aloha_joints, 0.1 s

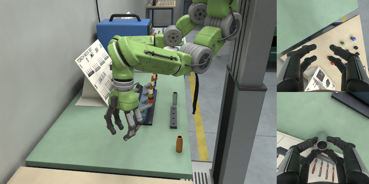R joints -2 5 30 53 146 107 33, 526 -179 47, 0 0 -100, -43 91 0, 20, tips 18 -19 146, 18 17 146, -18 4 146, -18 -7 146. L joints 44 -19 63 67 128 136 54, 370 485 201, 4 7 -100, -86 50 0, 34, tips 18 25 147, 18 -25 146, -18 -25 146, -18 25 146. Torso joints 841. Base. Camera 230 1089 652, 13 -88 -45, -99 -13 -3
[0.772, -0.324, 1.099, 1.175, 2.226, 2.382, 0.939, 0.27, 0.018, 0.025, 0.147, 0.018, -0.025, 0.146, -0.018, -0.025, 0.146, -0.018, 0.025, 0.146, -0.039, 0.087, 0.525, 0.932, 2.548, 1.873, 0.573, 0.16, 0.018, -0.019, 0.146, 0.018, 0.017, 0.146, -0.018, 0.004, 0.146, -0.018, -0.007, 0.146, 0.841, 0.000, 0.000, 0.000]

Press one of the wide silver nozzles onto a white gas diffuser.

[0.773, -0.324, 1.099, 1.175, 2.226, 2.381, 0.939, 0.27, 0.018, 0.025, 0.147, 0.018, -0.025, 0.146, -0.018, -0.024, 0.146, -0.018, 0.024, 0.146, -0.038, 0.081, 0.539, 0.939, 2.537, 1.893, 0.563, 0.04, 0.018, -0.010, 0.142, 0.018, 0.003, 0.140, -0.018, -0.011, 0.138, -0.018, 0.008, 0.139, 0.842, 0.000, 0.000, 0.000]
